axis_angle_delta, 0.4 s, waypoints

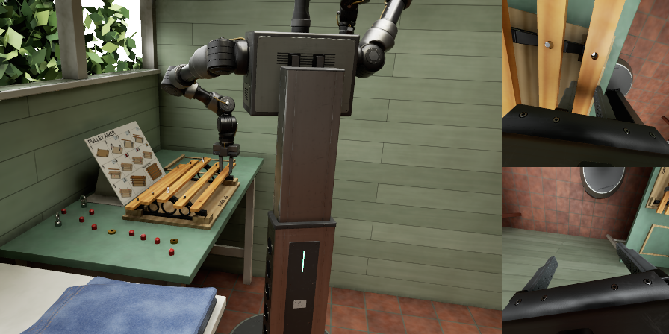R 429 -317 563, 0 0 -100, 0 100 0, 110. L 369 209 86, 0 0 -100, -36 -93 0, 31. Base. Camera -1358 399 642, 94 -16 -30, -16 -99 3

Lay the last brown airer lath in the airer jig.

right position: 0.0 0.0 0.0
left position: 0.1 0.0 -0.6; rotation: 0.37 0.93 0.02 0.3; gripper: 0.0
base: 0.0 0.0 0.0
